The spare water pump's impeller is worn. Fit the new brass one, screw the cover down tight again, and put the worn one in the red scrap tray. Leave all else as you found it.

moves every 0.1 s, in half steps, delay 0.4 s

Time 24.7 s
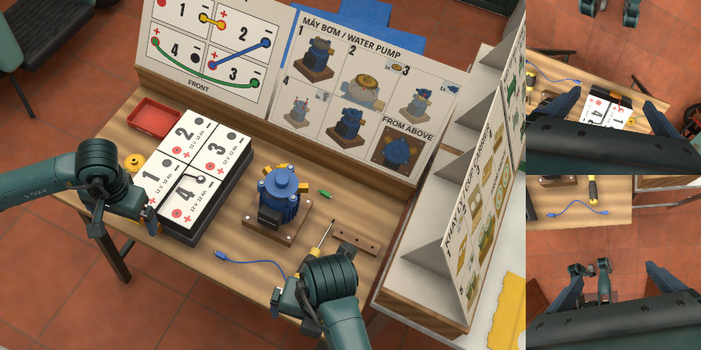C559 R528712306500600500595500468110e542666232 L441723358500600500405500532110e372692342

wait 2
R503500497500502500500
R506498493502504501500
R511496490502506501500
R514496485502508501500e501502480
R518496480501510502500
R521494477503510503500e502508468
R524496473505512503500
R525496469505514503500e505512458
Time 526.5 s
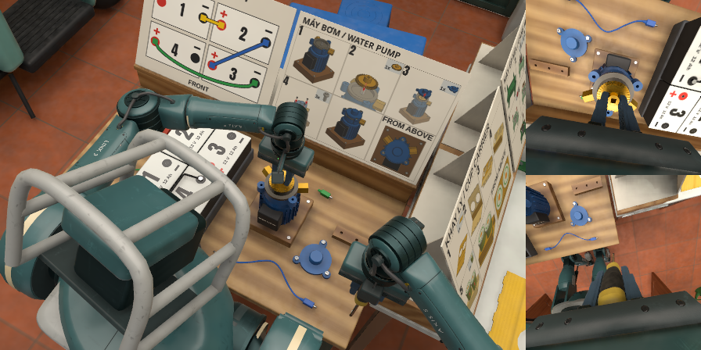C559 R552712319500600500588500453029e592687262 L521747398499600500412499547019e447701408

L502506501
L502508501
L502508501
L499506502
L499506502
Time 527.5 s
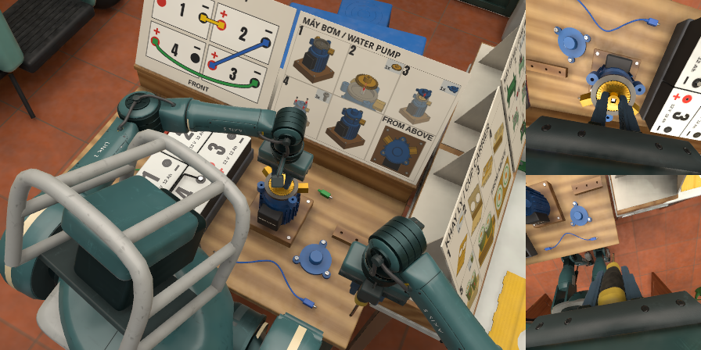C559 R552712319500600500588500453029e592687262 L521751398499600500412499547019e447703407

hold
hold
hold
hold
hold
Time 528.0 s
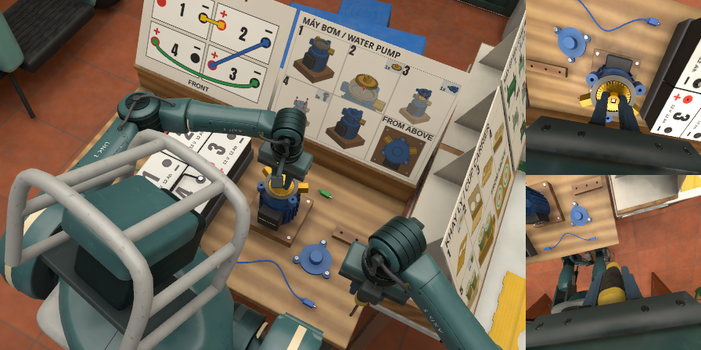C559 R552713319500600500588500453029e592687262 L521751398499600500411499547019e447703408

L502504501
L502508501
L502512501
hold
L500514500
hold
hold
L500512500
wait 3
L500504500
L500506500500500500514
L500508500500500500513
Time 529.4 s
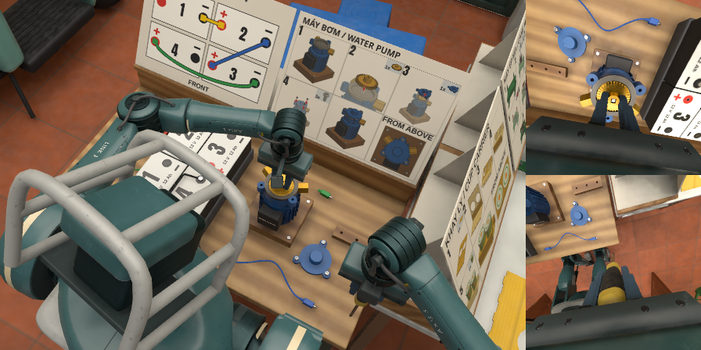C559 R552712319500600500588500453029e592687262 L521751398500600500412500547019e447703407

hold
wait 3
L502490501
L502476501
L502464499
L505462491
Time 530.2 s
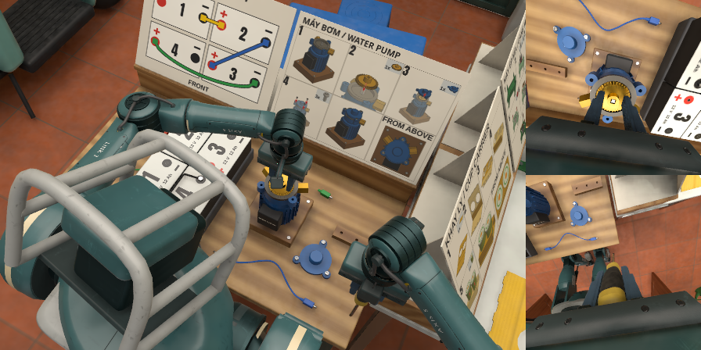C559 R552712319500600500588500453029e593687262 L521752398500600500411500547031e447703408

L520468472
L536478452500500500505
L548486436
L552492429
L550502430
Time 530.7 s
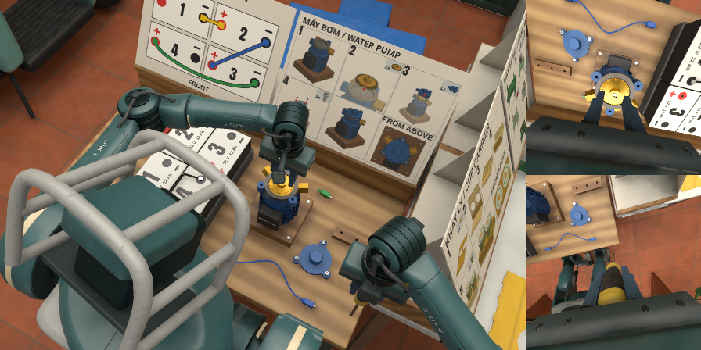C559 R552712319500600500588500453029e592687262 L522744396500600500411500546032e448700407

L547514434
L543530439498500499500
L539542446498500499503
L531548461
L521550475501500498505
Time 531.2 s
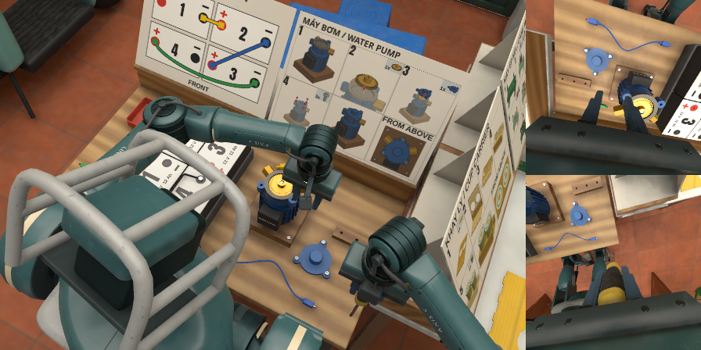C559 R552712319500600500588500453029e592687262 L536743378499600500411499547037e464698398

L510556484
L507562489
L504568493
L503574495498500499504
L503574497
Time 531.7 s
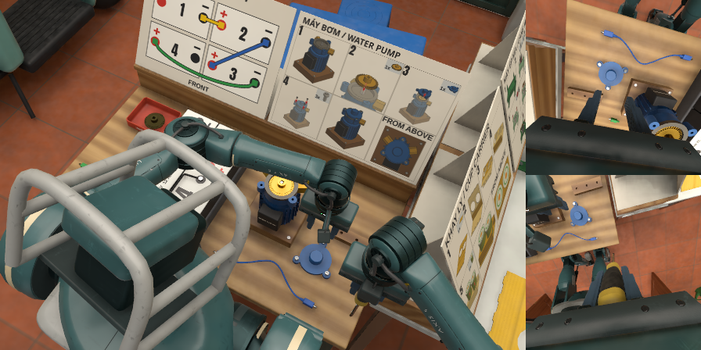C559 R552712319500600500588500453029e592687262 L543754368500600499411500546042e471702391

L503568497500500500500
L502554499
L500538500
L499520502
hold
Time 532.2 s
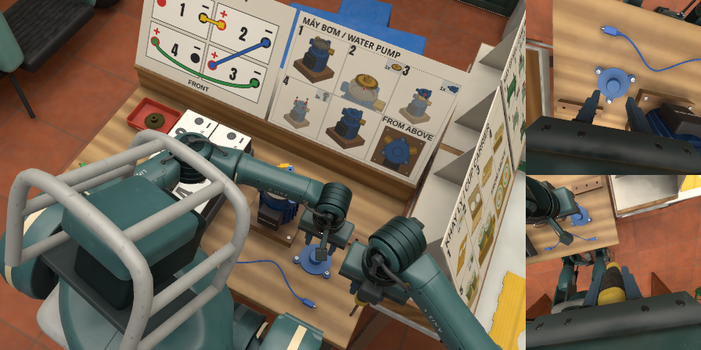C559 R552712319500600500588500453029e592687262 L544773367500600499411500546046e472711389

hold
hold
L500502500500500500503
L500508500
L500514500500500500494
L500518500
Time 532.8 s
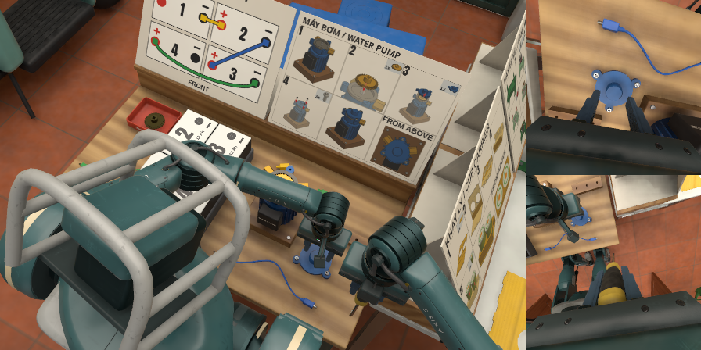C559 R552712319500600500588500453029e592687262 L544780367500600499411500546046e472715387

L498522499501500498500
L498524499
L498524501
L499520502e498516493
L499516502
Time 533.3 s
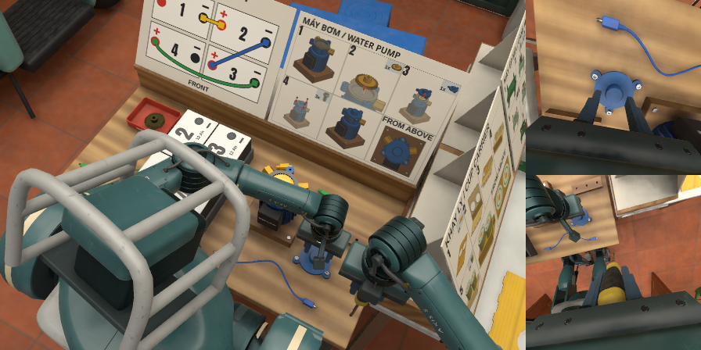C559 R552712319500600500588500453029e592687262 L544783367500600499411500546043e472717386

L500512500500500500503
L500506500
L501502498500500500495
hold
hold
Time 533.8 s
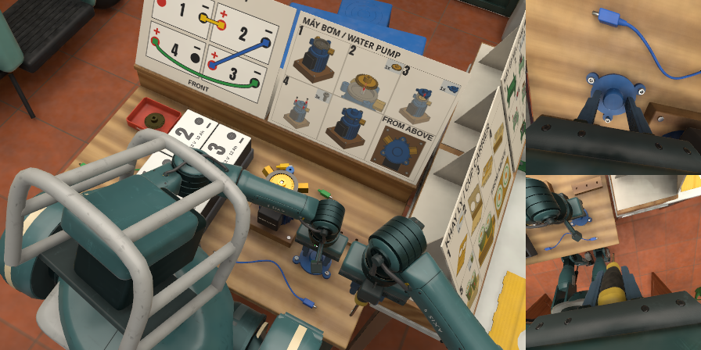C559 R552712319500600500588500453029e592686262 L543788367500600499411501546043e471720385

L500500500
hold
hold
hold
L502500499500500500460
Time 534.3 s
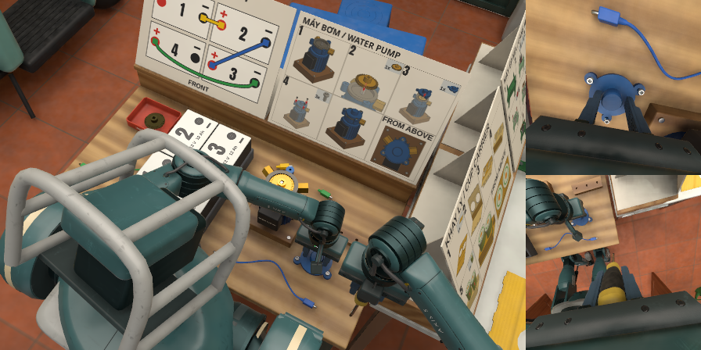C559 R552712319500600500588500453029e592686262 L544789367500600499411501546041e472720385

L502500499500500500460
L501500498500500500462
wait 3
L500492500
L499482502
L501466502
L500454500
L500442500
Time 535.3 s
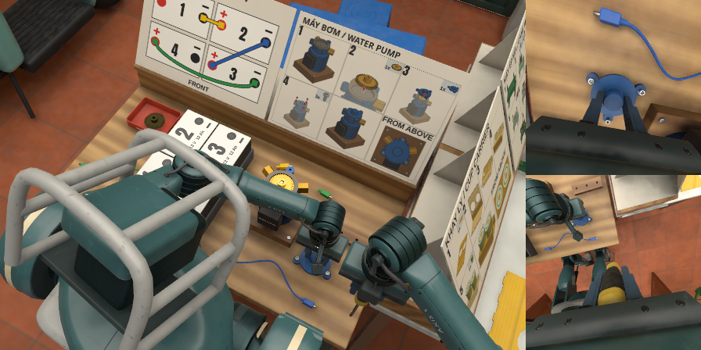C559 R552712319500600500588500453029e592686262 L544789366500600499411501546034e472720384

L500438500
L500436500
L501434498
L500432500
L500432500
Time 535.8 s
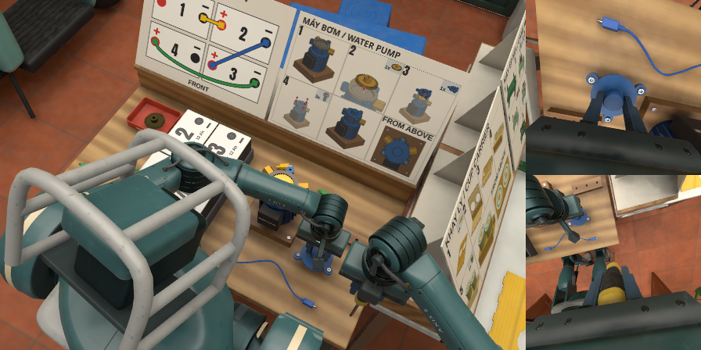C559 R552712319500600500588500453029e592686262 L544780367500600499411501546034e472716387

L500434500
L501434498
L501440498
L500446500
L499452502
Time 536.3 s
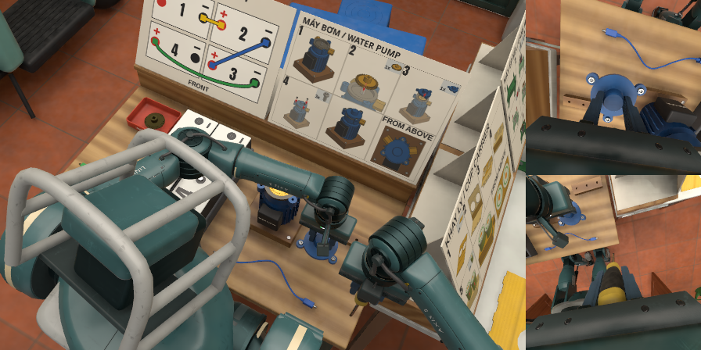C559 R552712319500600500588500453029e592686262 L544761367500600499411501546034e472705390

L497456505
L490460514e491486510
L480462528
L470466542
L464468550
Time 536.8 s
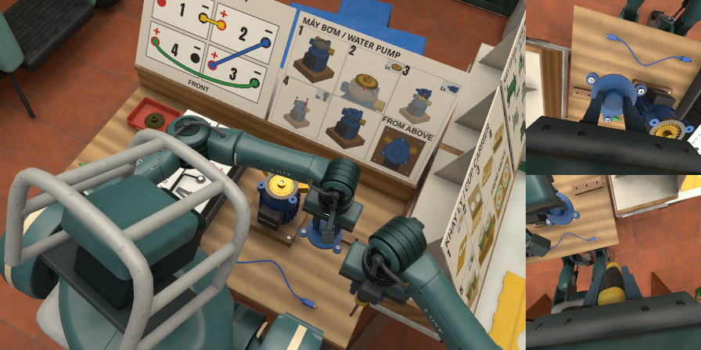C559 R552712319500600500588500453029e592686262 L544747367500600499411501546034e472698391

L461476554
L459484553
L459494553
L459500553
L458504555
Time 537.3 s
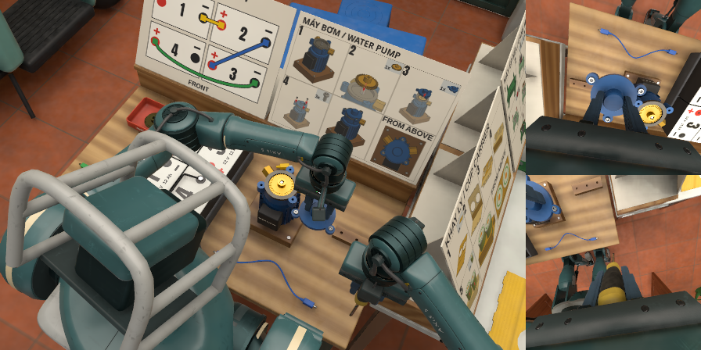C559 R552712319500600500588500453029e593687262 L538738375501600499411501546034e466696396

L458506557
L464510550
L473514538
L484520521
L494526507
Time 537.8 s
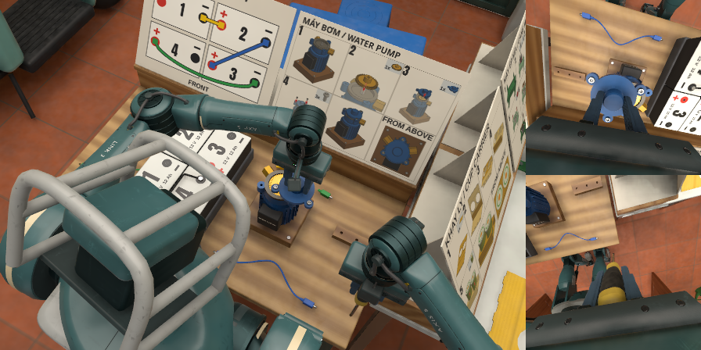C559 R552712319500600500588500453029e593687262 L527737389500600499411501546034e454696405

L500528500
L500524500
L500512500
hold
hold
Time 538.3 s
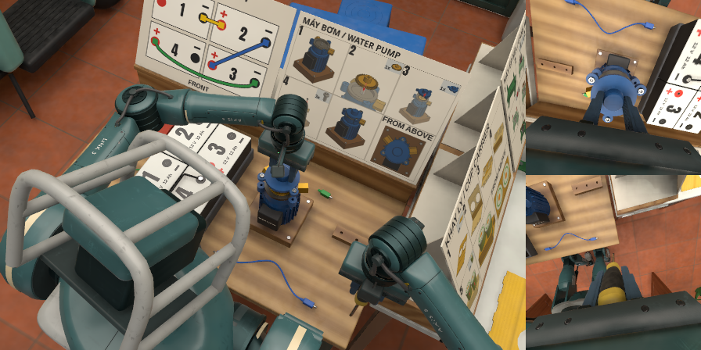C559 R552712319500600500588500453029e593687262 L521742398500600499411501546034e447699408

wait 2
L500500500
L501502498
L501504498
L500502500
L500502500
L500504500
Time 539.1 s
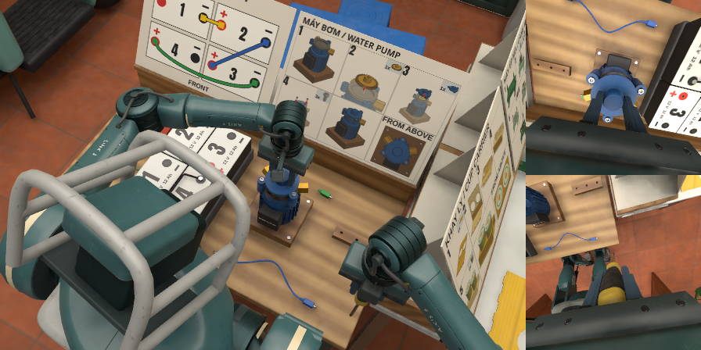C559 R552712319500600500588500453029e593687262 L521746398500600499411501546034e447700408

L500504500
L500502500
L500502500
L500504500
L500504500
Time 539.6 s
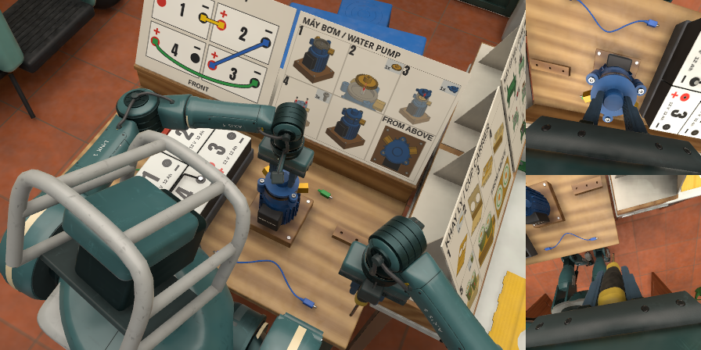C559 R552712319500600500588500453029e593687262 L521748398500600499411501546034e447701408

L500502500
L500502500
L500504500
L500506500
L500498500
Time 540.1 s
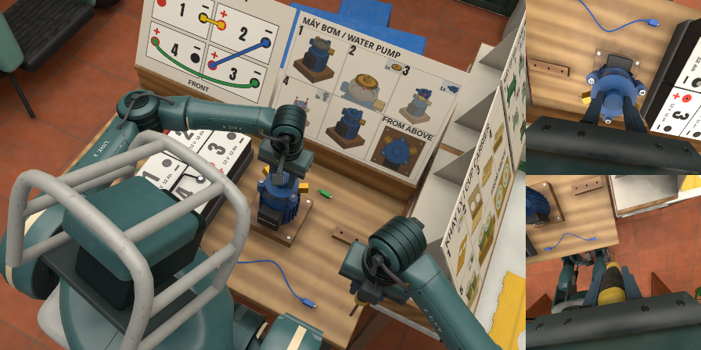C559 R552712319500600500588500453029e593687262 L521749398500600499411501546034e447702408

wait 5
L498500499
hold
hold
hold
hold
L500502500500500500515
L500502500500500500512
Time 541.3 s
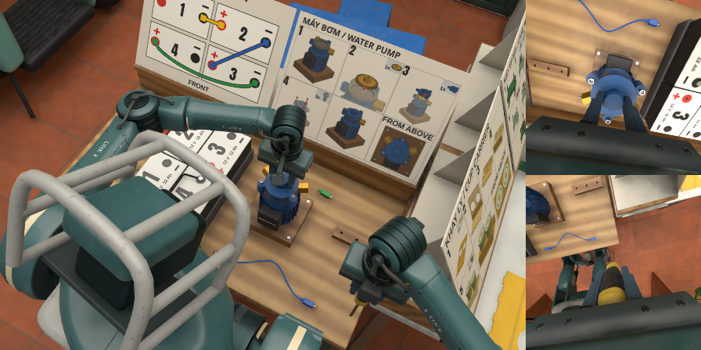C559 R552712319500600500588500453029e593687262 L521749398500600499411501546034e446702408

hold
L500500500
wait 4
L500490500
L500476500
L501460498
L501454498498498499500
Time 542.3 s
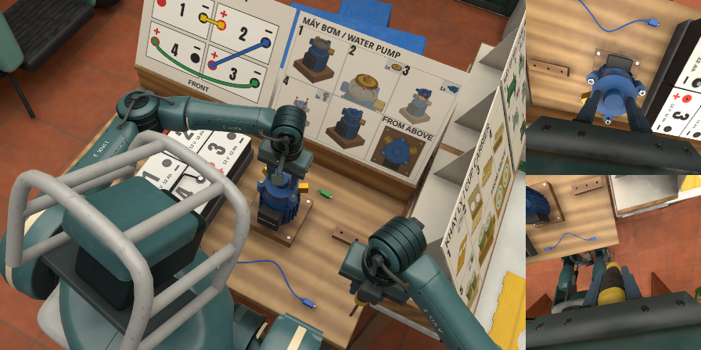C559 R552712319500600500588500453029e593687262 L521749398500600499411501546046e447702408

L498460499490492497500
L496470501483486495500
L489476503477482494500
L482480504475482493500
L476482506473482491500
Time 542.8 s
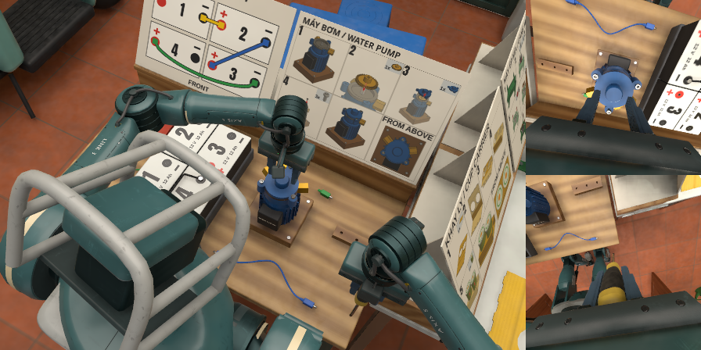C559 R552712319500600500588500453029e593687262 L521740397501600497410503544046e446698408

L473482509473480491500
L469482515475480493500
L467484516475482493505
L465486515473482493500
L465488514473482493504
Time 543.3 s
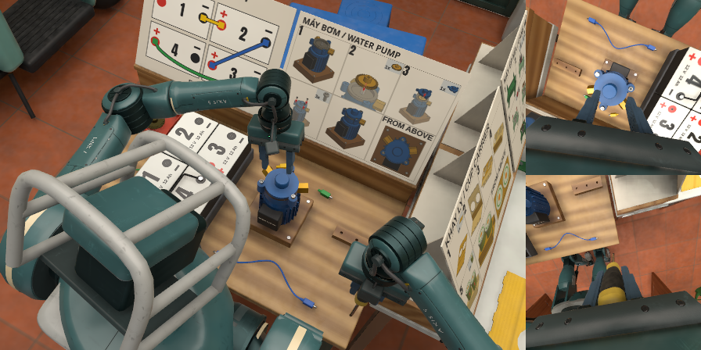C559 R552712319500600500588500453029e593687262 L516734399511596475405517526046e437701411

L467490514473480491500
L470492513475480491505
L474494512475482493500
R499498502 L478494511475482493504
R492496506 L481496509473482493500
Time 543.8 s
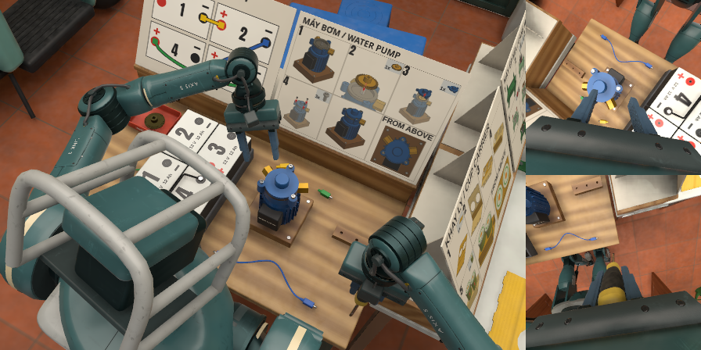C559 R552712319500600500588500453029e593687262 L508731403522588458404527506055e427705413

R482494514 L483496508473482491505
R470490527 L485496509475482493500
R461486537 L485494509475480493505
R455484546 L485496509473480493500
R453484552 L487496509473480491504
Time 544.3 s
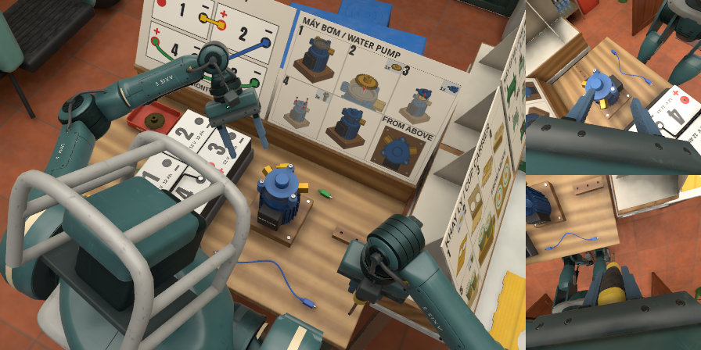C559 R551712320500600500588500453029e593686264 L501729406537574443407533482068e415711412

R455486554e492466583 L487496509475482491500
R458488557 L487498509475482491505
R462488556 L487498509473482491500
R464490557 L487498509473480493504
R468494558 L487498509473480493500
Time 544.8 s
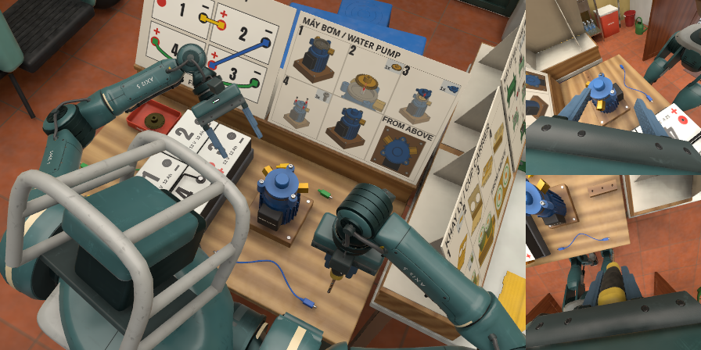C559 R539708333500600500588500453029e593678287 L497728408554554435416532456078e404718409

R472496557 L487498509475482493505
R476498558e478486552 L489500510475482491500
R481498557 L491502510475482491505
R485498556e479484540 L492504508473482491500
R489498557e478476529 L491504510473480493504
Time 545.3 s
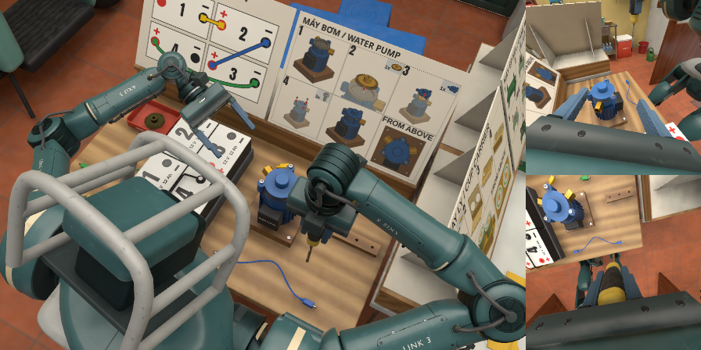C559 R531706346500600500588500453029e590673303 L494728410567536435426525437091e397723406

R493500564 L492504508473480493500
R498502570 L492506508475482491505
R501506573e477498541 L494506509477484492500
R505510576 L496508507479484494504
R504514571 L497506505483488495500
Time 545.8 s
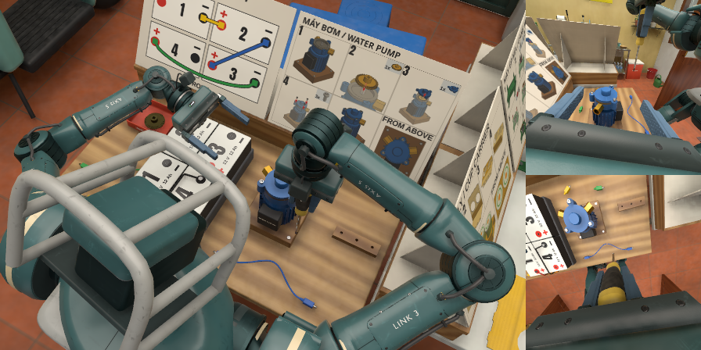C559 R526706362500600500588500453029e584669315 L492728413580516442440513421101e389728401

R502516561 L497506503488492497500
R502518548 L499502502
R501522535
R499524520
R499522510
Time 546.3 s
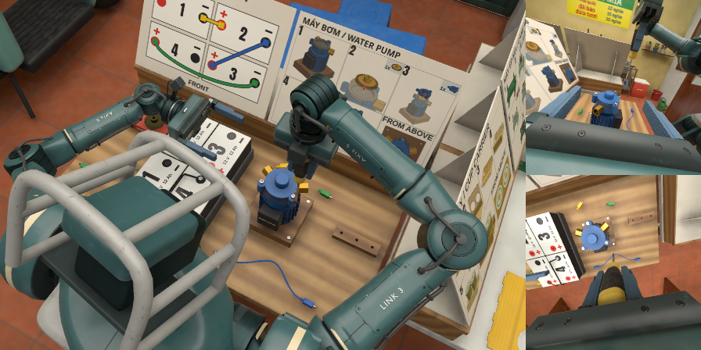C559 R527709382500600500588500453029e576670328 L490730415588501453453499412110e383733395

R499514504
hold
hold
hold
hold
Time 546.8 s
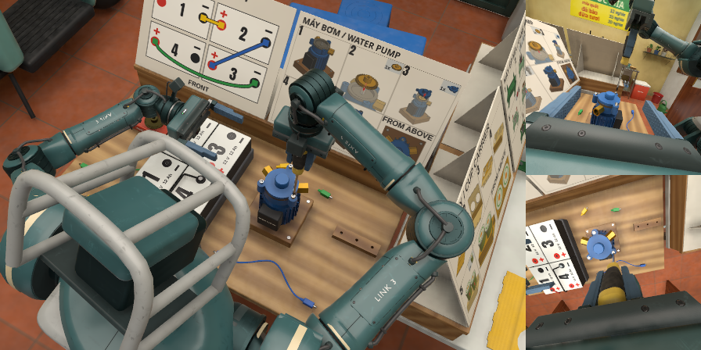C559 R527714388500600500588500453029e574672331 L490730415588500453453499412110e383733394

hold
hold
hold
hold
hold
R500498500
hold
R500496500
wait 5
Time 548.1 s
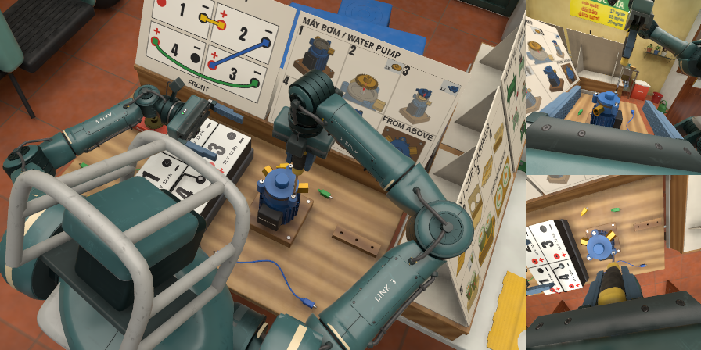C559 R527714388500600500588500453029e574672331 L490730415588500453453499412110e383733395

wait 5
R500500500
R500502500
R500504500
R500504500
R500504500
hold
R500502500
R500504500
R500504500
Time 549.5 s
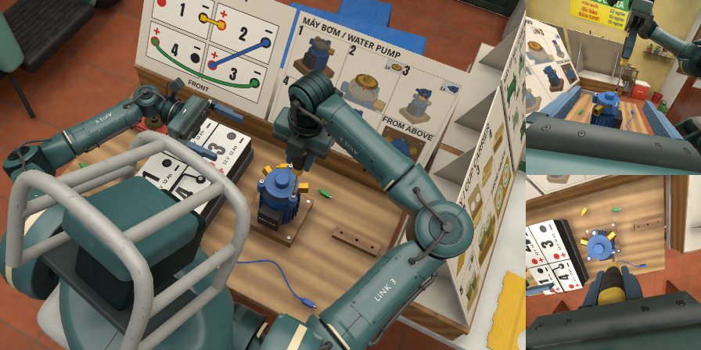C559 R527714388500600500588500453029e574673331 L490730415588500453453499412110e383733395

R500504500
hold
hold
R500500500
hold
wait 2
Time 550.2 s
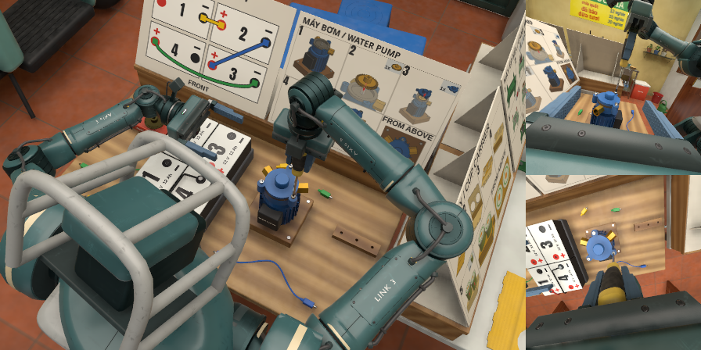C559 R527715388500600500588500453029e574673331 L490730415588500453453499412110e383733395

hold
hold
R500502500
hold
R500504500
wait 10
R501504502
hold
hold
hold
R500504500
hold
hold
hold
hold
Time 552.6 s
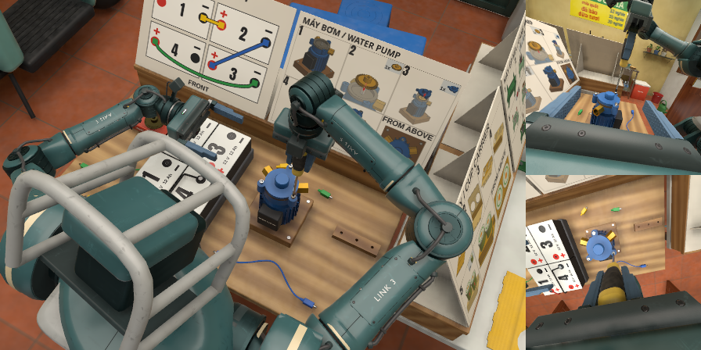C559 R527715388500600500588500453029e574673331 L490730415588500453453499412110e383733395

R498504501
hold
R500504500
hold
hold
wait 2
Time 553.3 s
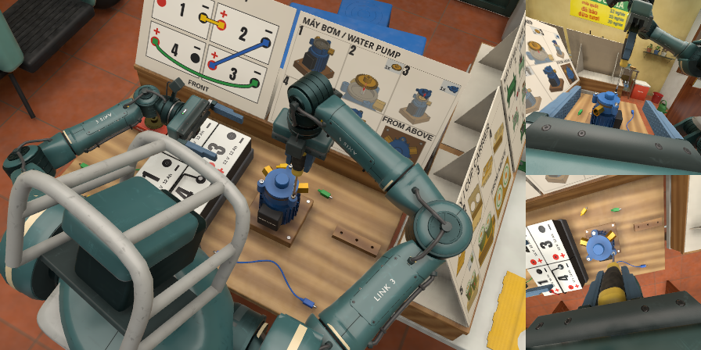C559 R527715388500600500588500453029e574673331 L490730415588500453453499412110e383733395

R502502501
R502504499
hold
R500504500
hold
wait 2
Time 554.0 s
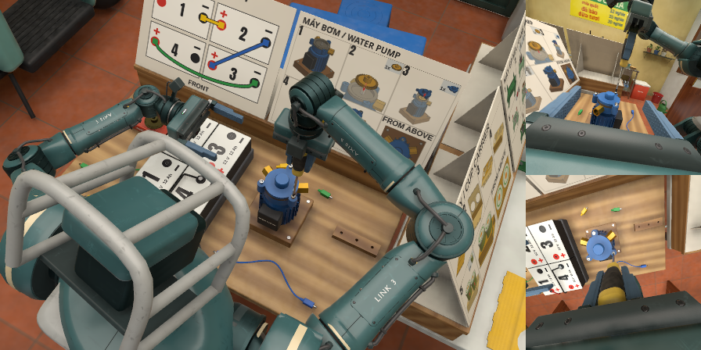C559 R527715388500600501588501453029e575673331 L490730415588500453453499412110e383733395

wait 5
R500498500
hold
R499496498502500499500
R499494498
hold
hold
hold
hold
